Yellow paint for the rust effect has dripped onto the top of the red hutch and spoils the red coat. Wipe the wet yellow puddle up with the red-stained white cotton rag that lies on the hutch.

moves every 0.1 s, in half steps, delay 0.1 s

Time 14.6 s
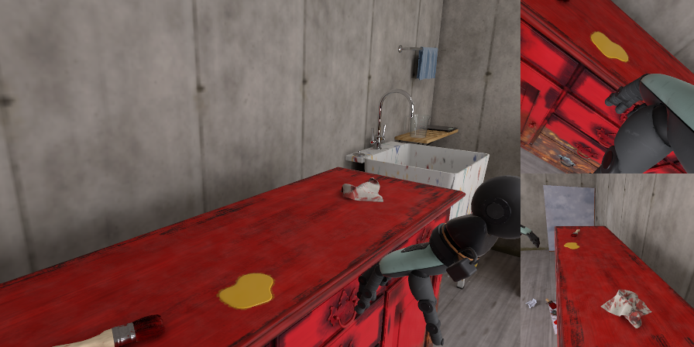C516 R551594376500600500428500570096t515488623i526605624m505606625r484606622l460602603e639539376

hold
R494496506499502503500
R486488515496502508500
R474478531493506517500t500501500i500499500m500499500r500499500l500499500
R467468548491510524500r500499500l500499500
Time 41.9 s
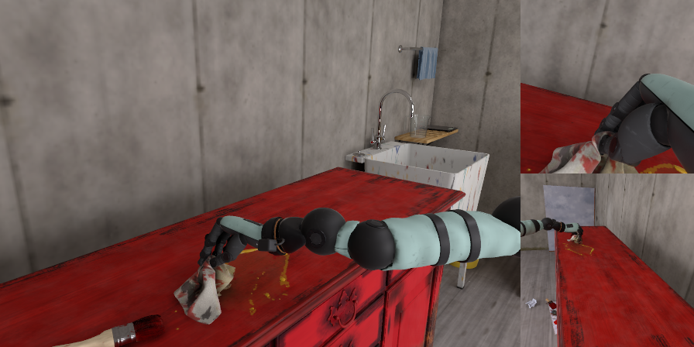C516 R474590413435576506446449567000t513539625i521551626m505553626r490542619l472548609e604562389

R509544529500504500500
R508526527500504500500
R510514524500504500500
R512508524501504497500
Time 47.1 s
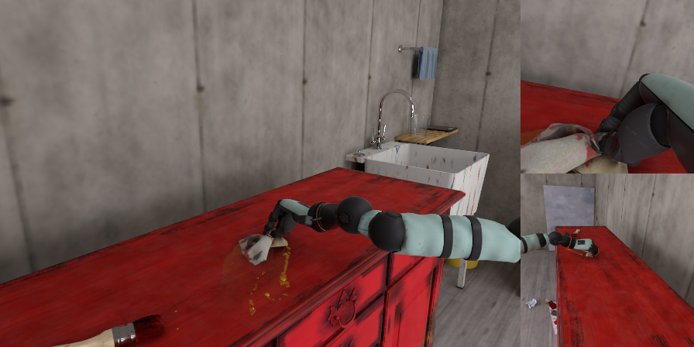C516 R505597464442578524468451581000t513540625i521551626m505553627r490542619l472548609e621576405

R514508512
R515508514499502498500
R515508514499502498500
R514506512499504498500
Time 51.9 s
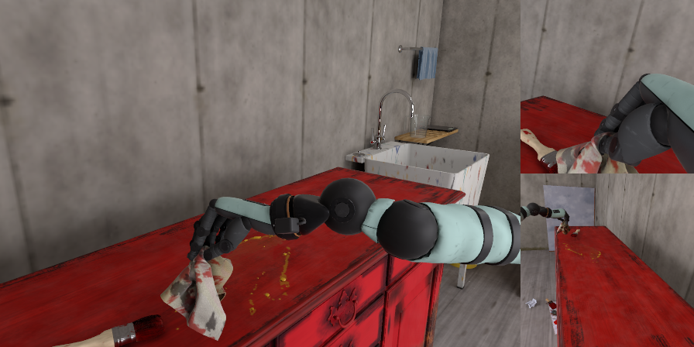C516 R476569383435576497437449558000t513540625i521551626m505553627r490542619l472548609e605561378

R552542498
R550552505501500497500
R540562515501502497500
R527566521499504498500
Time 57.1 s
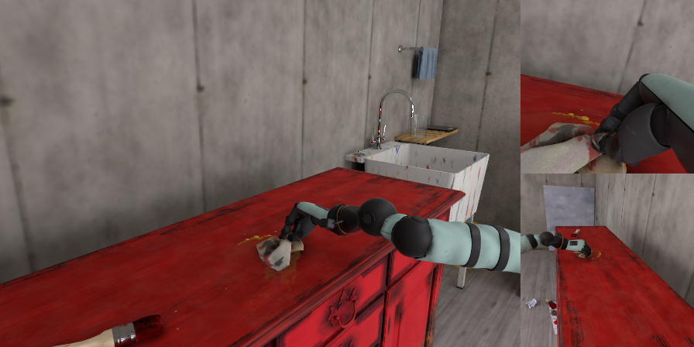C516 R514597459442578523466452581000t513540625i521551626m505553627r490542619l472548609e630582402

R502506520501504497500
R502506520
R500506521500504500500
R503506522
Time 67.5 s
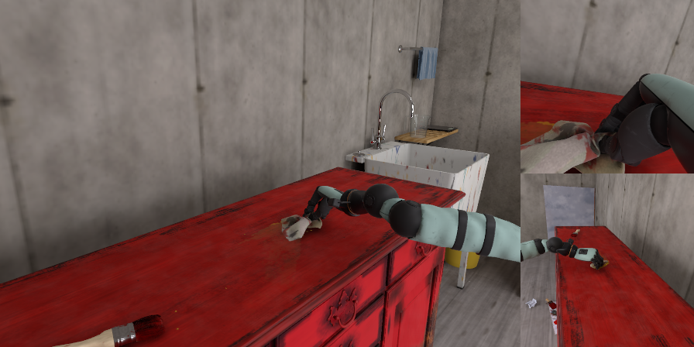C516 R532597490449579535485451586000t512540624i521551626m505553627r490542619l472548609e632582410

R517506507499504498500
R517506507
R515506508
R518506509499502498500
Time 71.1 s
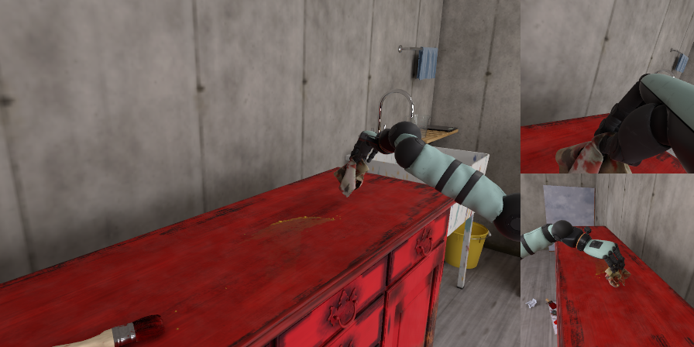C516 R571569534464579550515452586000t512540624i521551626m505554627r490542619l472548609e630575430

hold
hold
hold
hold
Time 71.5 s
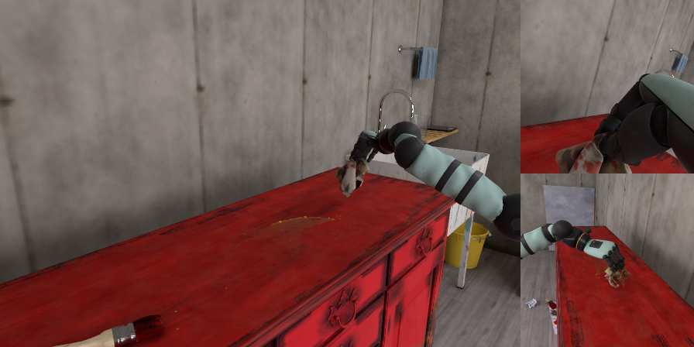C516 R571569534464579550515452586000t512540624i521551626m505554627r490542619l472548609e630575430

hold
hold
R495502477500498500500
R487506452500494500500
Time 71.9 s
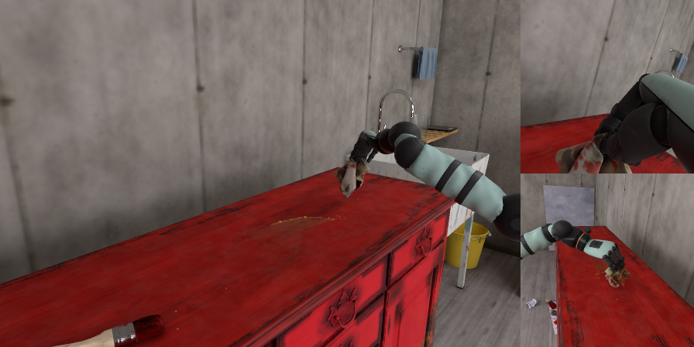C516 R571569534464579550515451586000t512540624i521551626m505554627r490542619l472548609e630575430

R482514428497490499500
R479516414497486499500
R476520405497484499500
R475526407497484499500
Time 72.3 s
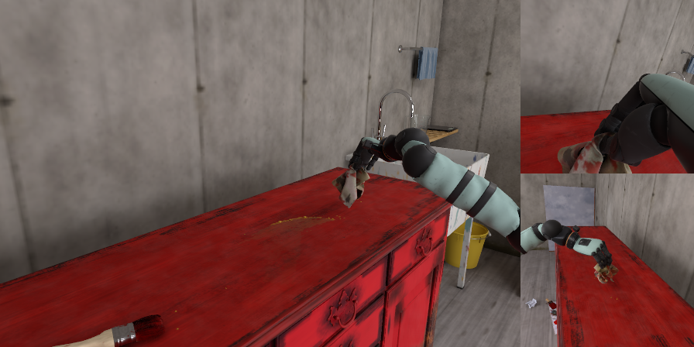C516 R567572517461579546507452588000t512540624i521550626m505554627r490542619l472548609e633579421

R471538429499488498500
R469552453499492498500
R468560477500494500500
R469566489501494502500
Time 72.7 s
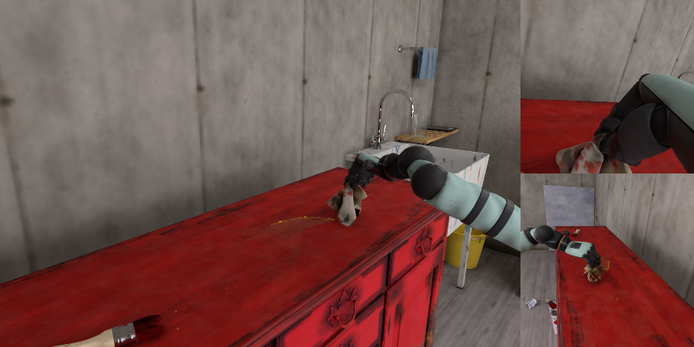C516 R560581503458580542499453588000t512540624i521550626m505554627r490542619l472548609e637583413

R471568494501494502500
R470564497501494502500
R472546496
R472528496500496500500
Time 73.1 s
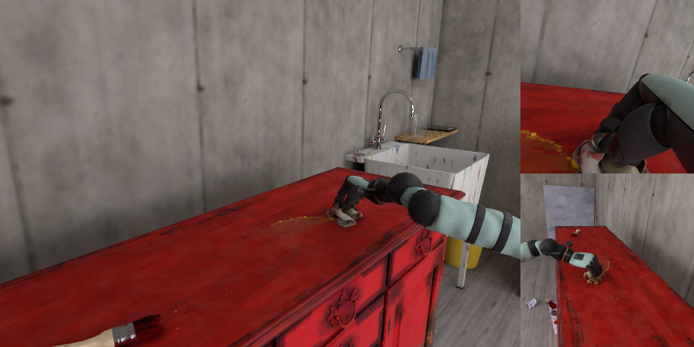C516 R553596502456580541496452588000t512540624i521550626m505554627r490542619l472548609e641585411

R472514496500496500500
R474508498500496500500
R472506496500496500500
R472506496498496501500
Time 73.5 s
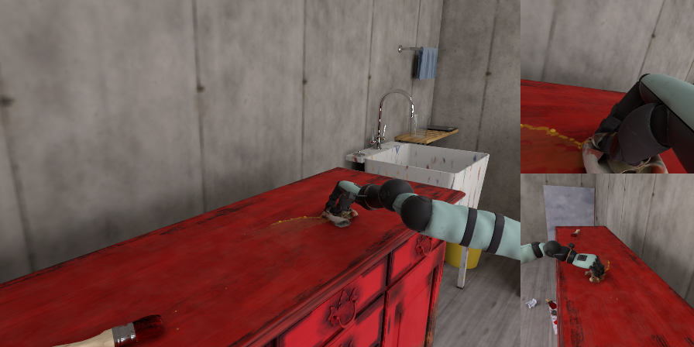C516 R547597501454579541494452587000t512540624i521550626m505554627r490542619l472548609e638584412

R471506494499496503500
R473506494501496502500
R471506494500496500500
R472506496500496500500
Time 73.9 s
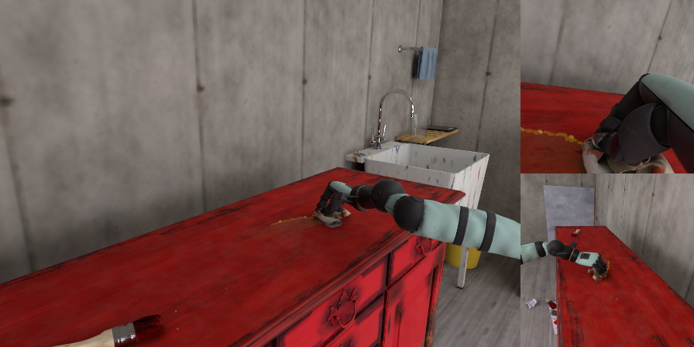C516 R541597500452579540492451587000t512540624i521550626m505554627r490542619l472548609e635582413

R472506496500496500500
R473506494500496500500
R471506494498496501500
R474506496498496501500
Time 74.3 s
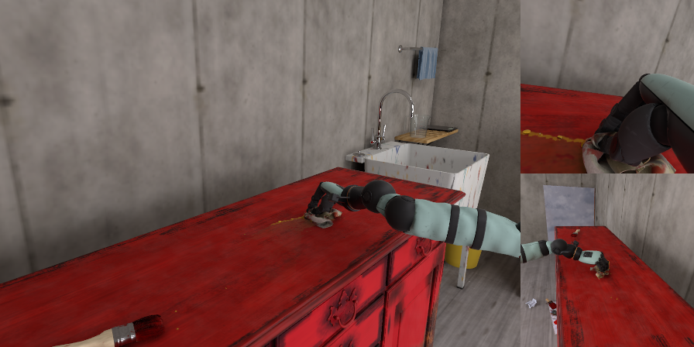C516 R535597499451578538489451586000t512540624i521550626m505554627r490542619l472548609e631580414

R474506496500496500500
R472506492501496502500
R472506490
R474506491500496500500
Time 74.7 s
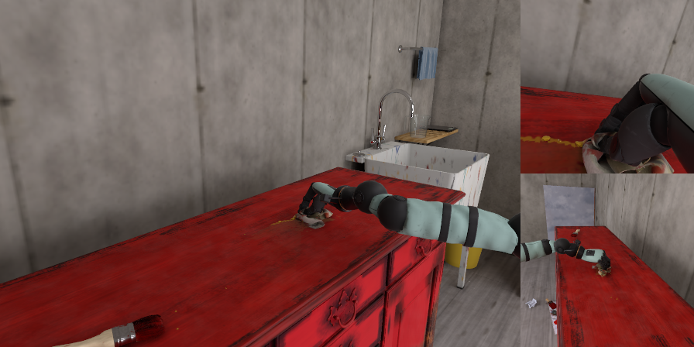C516 R528597498449578537488451586000t512540624i521550626m505554627r490542619l472548609e628578414

R478506490
R482506491500498500500
R482506491498496501500
R485506492
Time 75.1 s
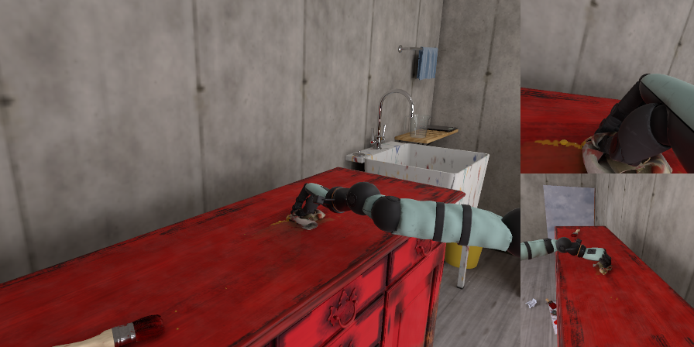C516 R524597497449578537486450586000t512540624i521550626m505554627r490542619l472548609e625577415

R484506490500498500500
R484506488500498500500
R486506488500496500500
R486506488
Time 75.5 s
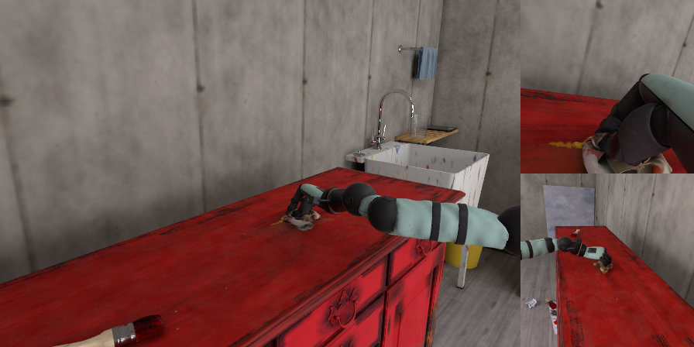C516 R520597495448577536484450585000t512540624i521550626m505554627r490542619l472548609e623576415

R486506488
R485506486498498501500
R488506487498496501500
R488506489500496500500
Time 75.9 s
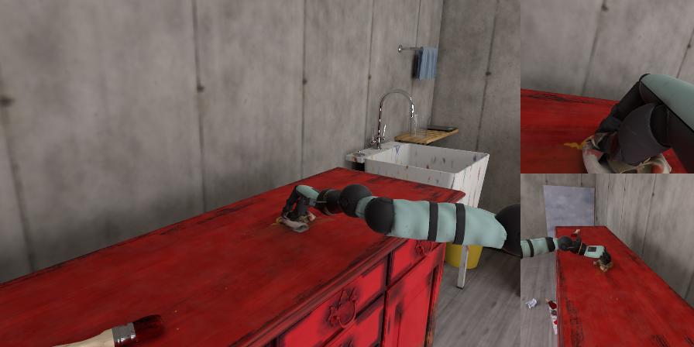C516 R517597492447577535483450585000t512540624i521550626m505554627r490542619l472548609e621575414

R486506488
R486506488500498500500
R486506488498496501500
R486506488
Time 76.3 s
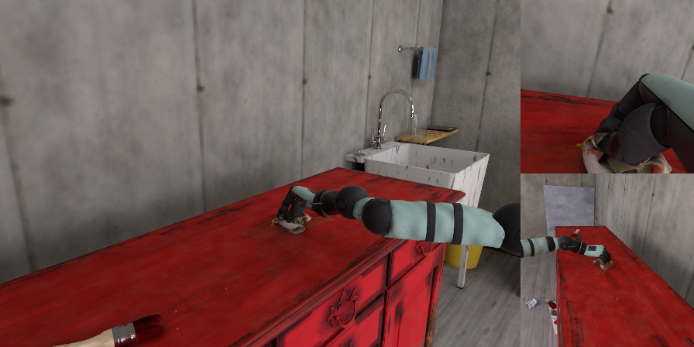C516 R514597490446577534481450584000t512540624i521550626m505554627r490542619l472548609e620574414

R485506486500498500500
R485506486500496500500
R488506489
R488506489
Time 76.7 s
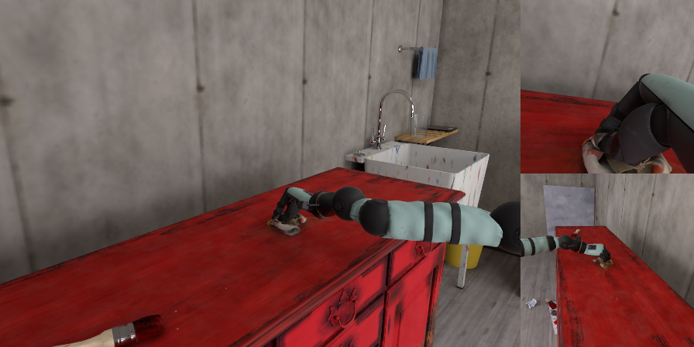C516 R511597488445577533479450584000t512540624i521550626m505554627r490542619l472548609e618573413

R486506488500498500500
R485506486500496500500
R485506486
R486506488497496499500
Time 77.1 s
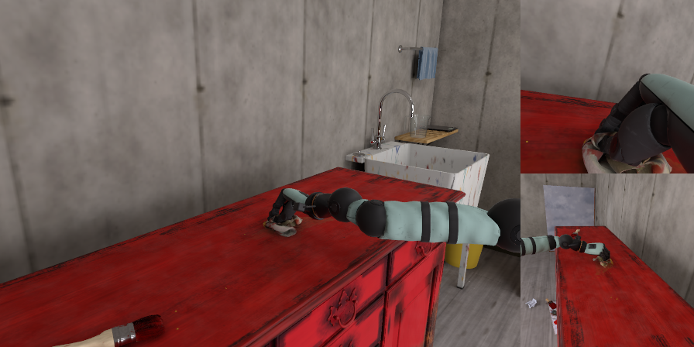C516 R508597486444577532478449583000t512540624i521550626m505554627r490542619l472548609e617572413

R486506488
R488506489500498500500
R486506488
R486506488500498500500
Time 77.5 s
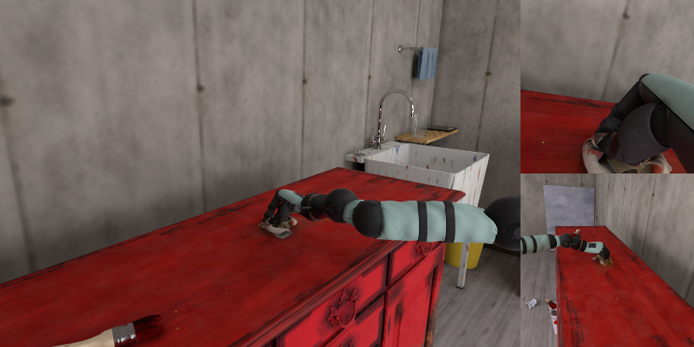C516 R504597483444577531477450583000t512540624i521550626m505554627r490542619l472548609e615570412

R486506488500496500500
R488506487
R488506487498498501500
R486506488498496501500
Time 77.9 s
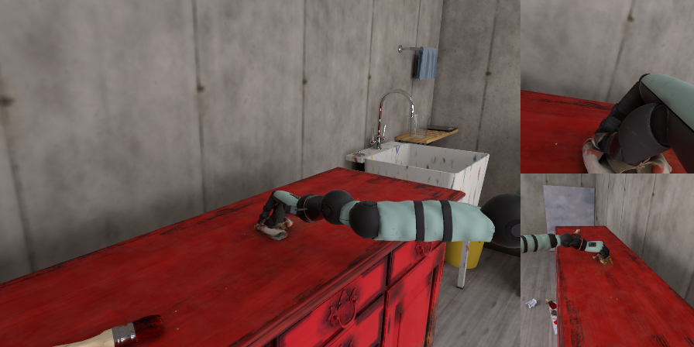C516 R501597481443576530475449582000t512540624i521550626m505554627r490542619l472548609e613569412

R486506488
R486506488500498500500
R486506488500496500500
R488506489
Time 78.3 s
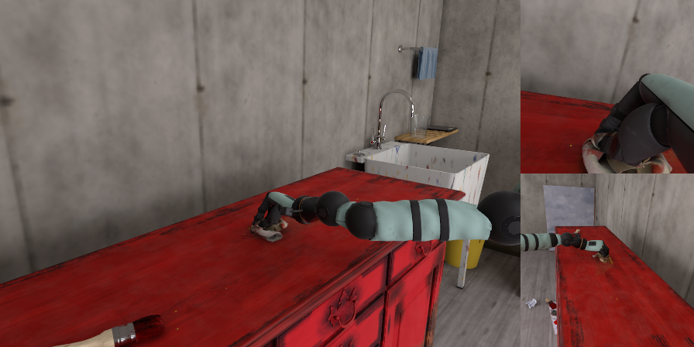C516 R498597479442576529474449582000t512540624i521550626m505554627r490542619l472548609e611567412

R488506487
R485506486500498500500
R486506488500496500500
R486506488
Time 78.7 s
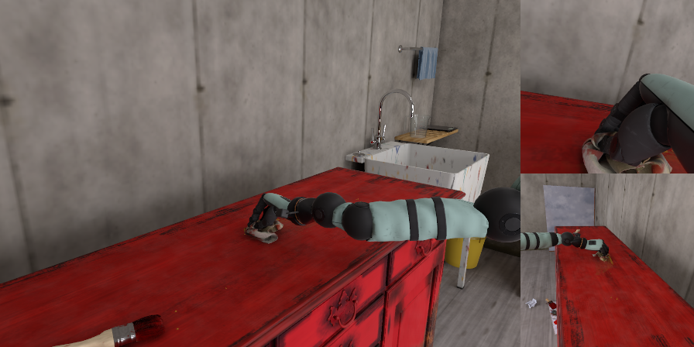C516 R495597476441576528472449581000t512540624i521550626m505554627r490542619l472548609e609566411

R486506488500496500500
R488506487
R494506494
hold
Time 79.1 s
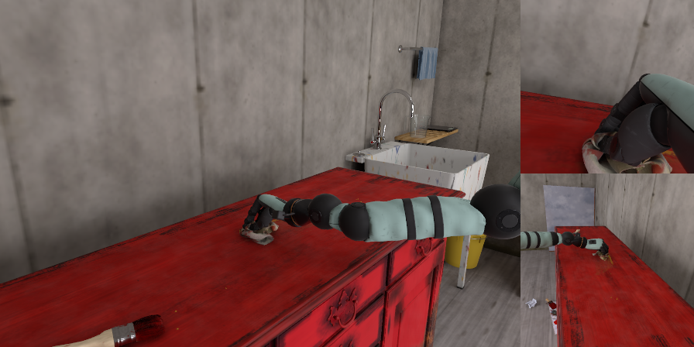C516 R492597474441576527471448581000t512540624i521550626m505554627r490542619l472548609e607564411

hold
hold
R502484499
R502460499
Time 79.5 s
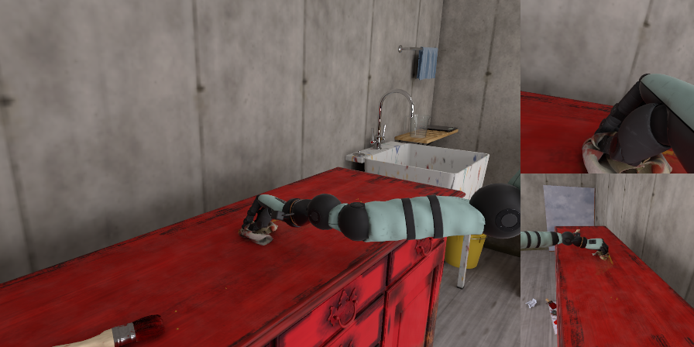C516 R492597474441576527471449581000t512540624i521550626m505554627r490542619l472548609e607564411

R500432500
R501414502
R506408506
R515412514
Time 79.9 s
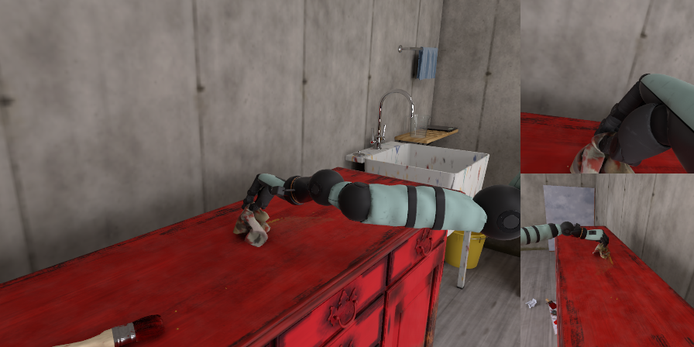C516 R492581474441576527471449581000t512540624i521550626m505554627r490542619l472548609e607564410

R535434533499506498500
R557462547497514499500
R567484554498516501500
R569496560500516500500
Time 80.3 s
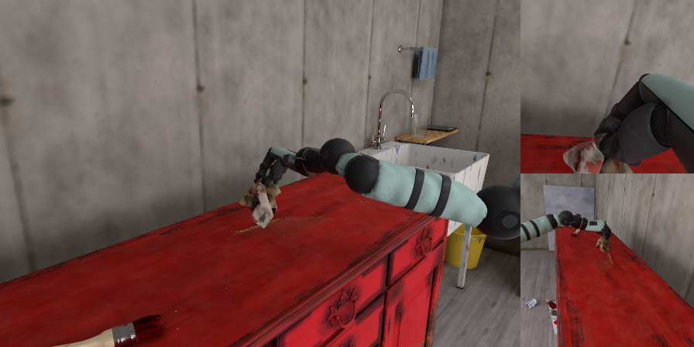C516 R502569482443576530476450583000t512540624i521550626m505554627r490542619l472548609e608565412

R570500562499514498500
R569500560499514498500
R571502559500516500500
R571500559500516500500
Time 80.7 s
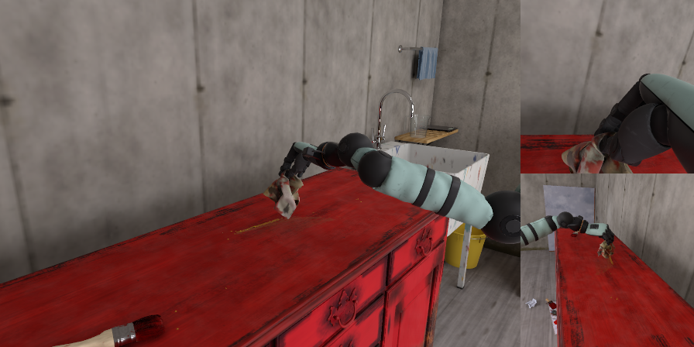C516 R518569495447577535485450585000t512540624i521550626m505554627r490542619l472548609e614569416

R571500559499514498500
R569500560499514498500
R569500560500516500500
R569500560500516500500
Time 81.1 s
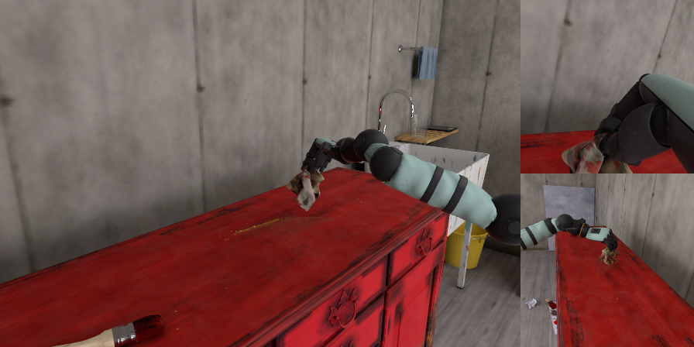C516 R534569509452577541495451587000t512540624i521550626m505554627r490542619l472548609e619572420

R571500559499514498500
R572500561499514498500
R571500559499516498500
R569500558500516500500
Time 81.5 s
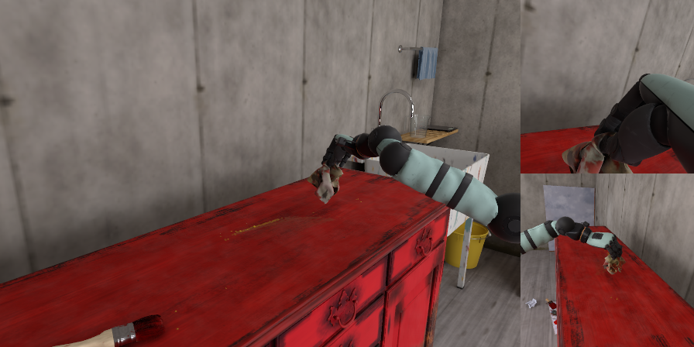C516 R550569522457578546504451587000t512540624i521550626m505554627r490542619l472548609e624573425

R567500559500514500500
R564500555499514498500
R549500543501510497500
R534500529502508499500
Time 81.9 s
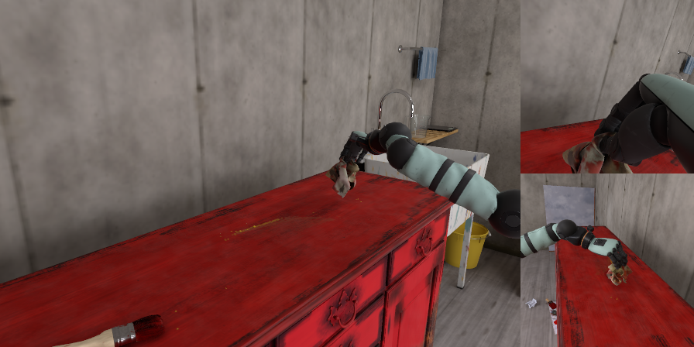C516 R565569535463578550513451586000t512540624i521550626m505554627r490542619l472548609e627573430

R519500513
hold
hold
hold
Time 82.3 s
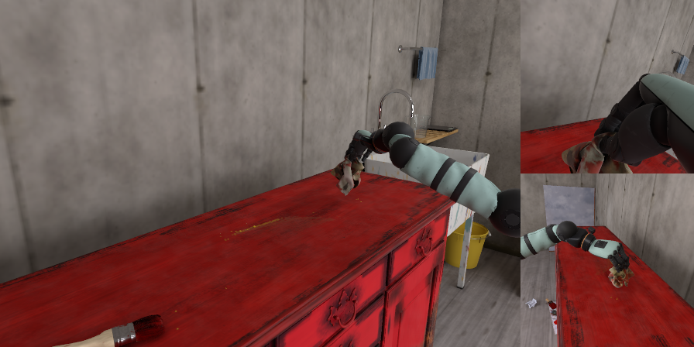C516 R568569537464578551515451586000t512540624i521550626m505554627r490542619l472548609e629573431

hold
hold
hold
hold
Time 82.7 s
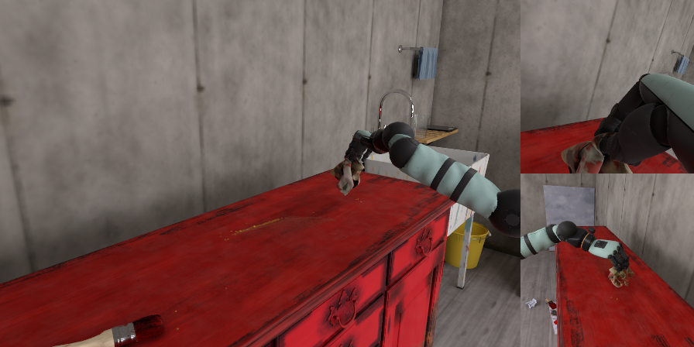C516 R568569537464578551515451586000t512540624i521550626m505554627r490542619l472548609e629573431

hold
hold
hold
hold
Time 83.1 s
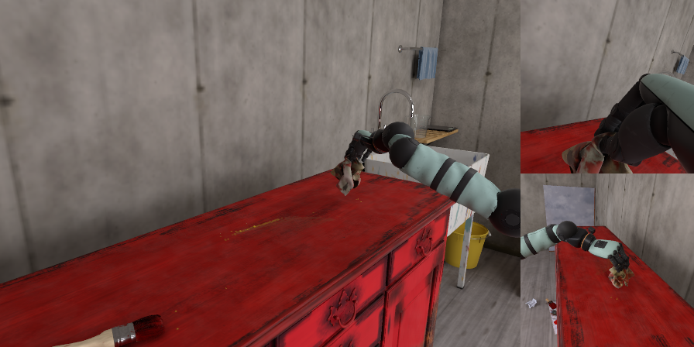C516 R568569537464578551515451586000t512540624i521550626m505554627r490542619l472548609e629573431

hold
hold
hold
hold
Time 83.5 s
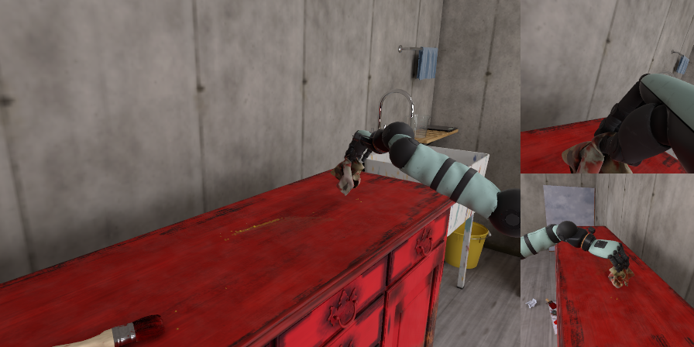C516 R568569537464578551515451586000t512540624i521550626m505554627r490542619l472548609e629573431

hold
hold
hold
hold
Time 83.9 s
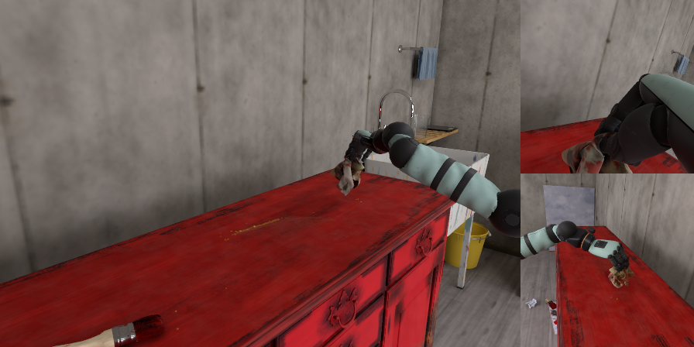C516 R568569537464578551515451586000t512540624i521550626m505554627r490542619l472548609e629573431

hold
B500507500
B500520500
R497500499498500501500 B500534500
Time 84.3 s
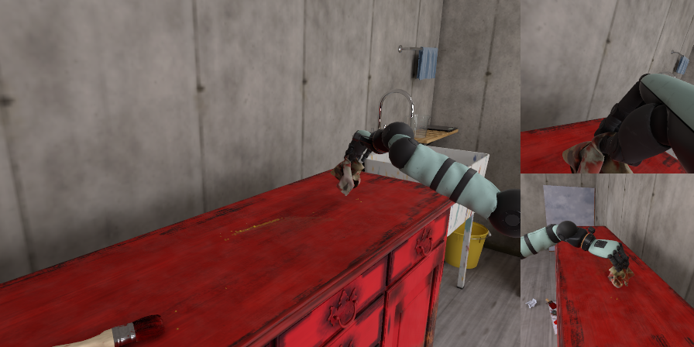C516 R567569536464578551515451586000t512540624i521550626m505554627r490542619l472548609e628573431

B500544499
B500553499
B500558499
B500561500
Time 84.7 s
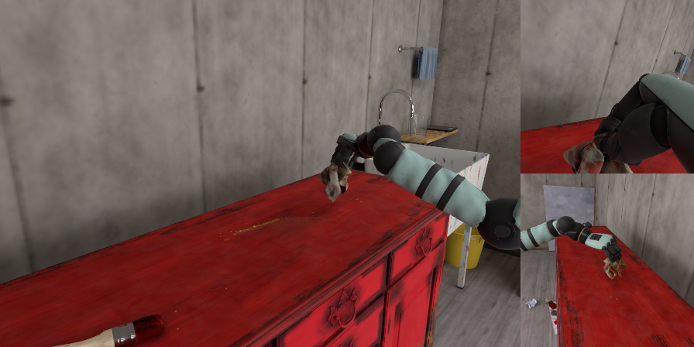C516 R553569521464578551515451586000t512540624i521550626m505554627r490542619l472548609e615573418

R500500500 B500560500
B500557499
B500551499
B500542500
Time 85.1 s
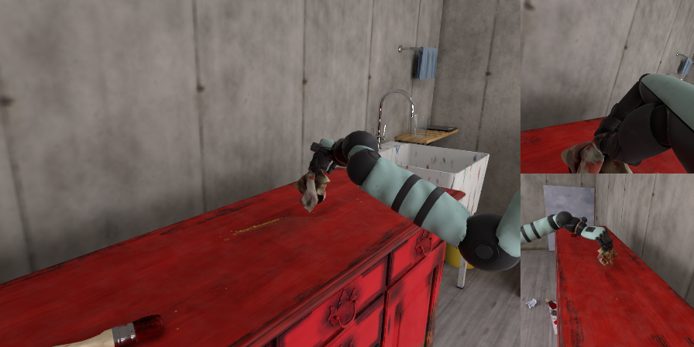C516 R534569503464578551515451586000t512540624i521550626m505554627r490542619l472548609e596573399

B500530500
B500518500
hold
hold
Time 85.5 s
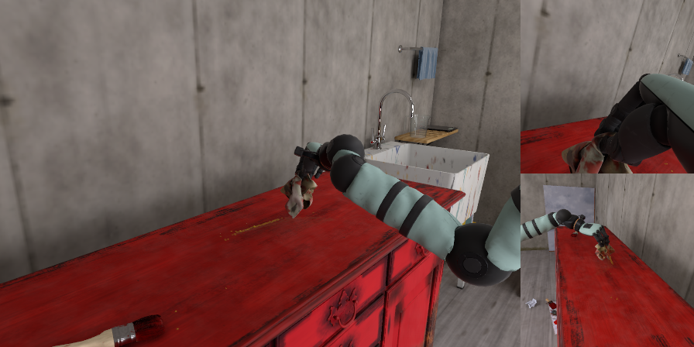C516 R526569494464578551515451586000t512540624i521550626m505554627r490542619l472548609e586573388

hold
hold
hold
hold
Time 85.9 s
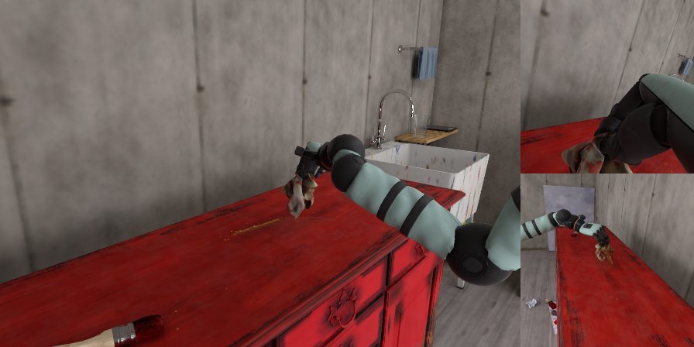C516 R526569495464578551515451586000t512540624i521550626m505554627r490542619l472548609e586573389

R492506519503504501500
R480512542503508503500
R468518563505510503500
R461528569507512502500
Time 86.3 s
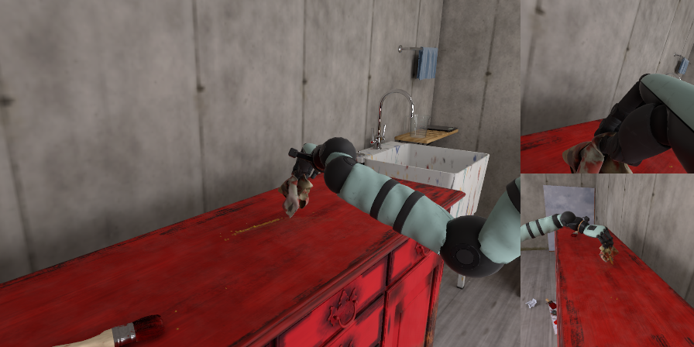C516 R523571501465577554519450584000t511540624i521550626m505554627r490542619l472548609e584571391

R461546550506510505500
R464558524505508503500
R470566497503504501500
R473564481503500501500
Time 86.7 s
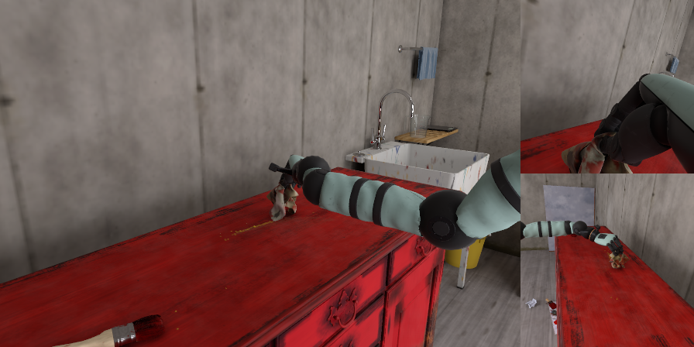C516 R515581510468574559526447581000t511540624i521550626m505554627r490542619l472548609e577562397

R479568473
R477564474501500502500
R478546478501500502500
R481528481
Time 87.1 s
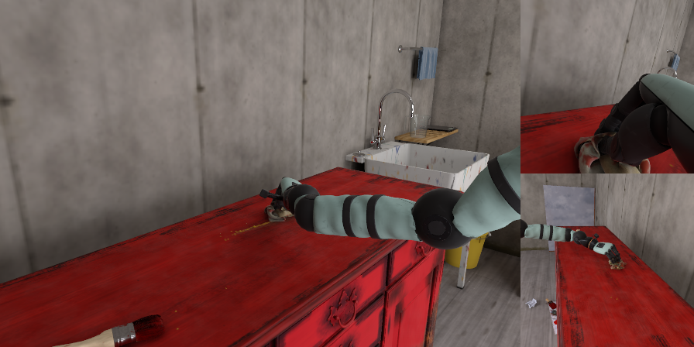C516 R510595505467573560526446580000t511540624i521550626m505554627r490542619l472548609e574561395

R482514483500498500500
R482508485500496500500
R484508484
R482508483500496500500
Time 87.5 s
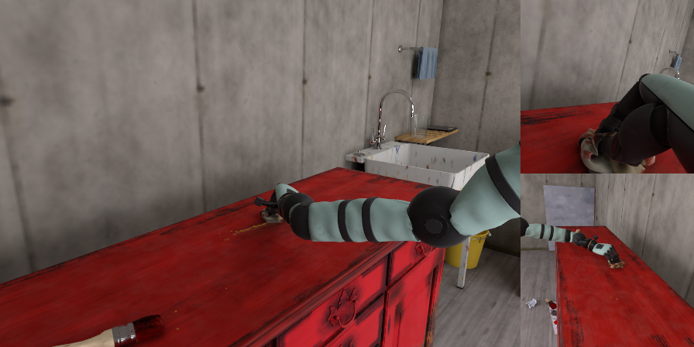C516 R506597502466572560525446580000t511540624i521550626m505554627r490543620l472548609e572559394

R484508482
R486508481497496499500
R481508481
R484508482498498501500
